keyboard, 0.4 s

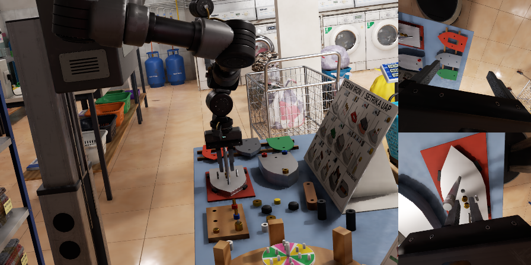R 22 525 1375, 0 100 1, -100 0 -2, 22. L 2 255 1745, 0 100 0, -2 0 100, 110. Base. Camera 582, -3 28 96, 99 12 0

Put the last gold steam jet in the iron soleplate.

R> r86 s7 e1
